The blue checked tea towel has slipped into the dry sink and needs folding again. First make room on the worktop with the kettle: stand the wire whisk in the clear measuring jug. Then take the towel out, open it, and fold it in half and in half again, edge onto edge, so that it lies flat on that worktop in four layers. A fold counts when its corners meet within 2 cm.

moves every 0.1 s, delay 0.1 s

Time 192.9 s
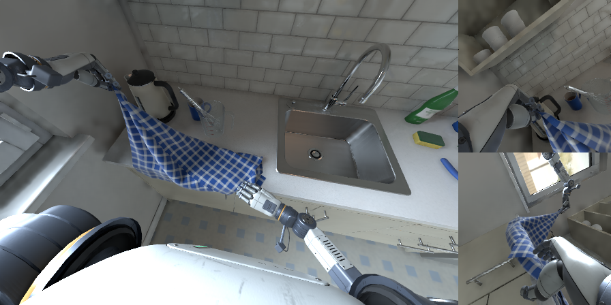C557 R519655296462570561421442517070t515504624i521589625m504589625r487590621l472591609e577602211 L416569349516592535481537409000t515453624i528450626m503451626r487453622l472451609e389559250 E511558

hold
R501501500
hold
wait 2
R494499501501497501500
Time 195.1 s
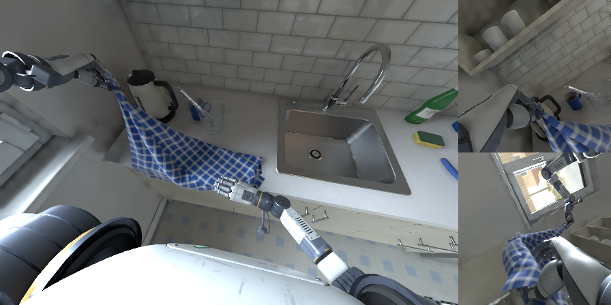C557 R495654302443562554425434496070t515504624i521589625m504589625r487590621l472591609e567608228 L416569349516592535481537409000t515453624i528450626m503451626r487453622l472451609e389559250 E511558

hold
hold
hold
hold
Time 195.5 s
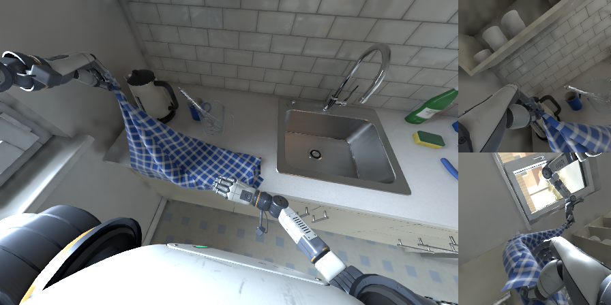C557 R494654302443562554425434496070t515504624i521589625m504589625r487590621l472591609e566609228 L416569349516592535481537409000t515453624i528450626m503451626r487453622l472451609e389559250 E511558

R496500499
R493499497500500501500
R493497496499499503500
R494495495499499505500
R496493494499499506500
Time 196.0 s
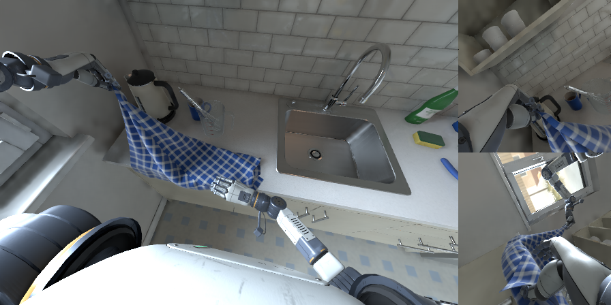C557 R492653301441561553427432496070t515504624i521589625m504589625r487590621l472591609e565609227 L416569349516592535481537409000t515453624i528450626m503451626r487453622l472451609e389559250 E511558

R497493493499499506500
R498492493499499506500
R499491494498499506500
R500490495498499506500
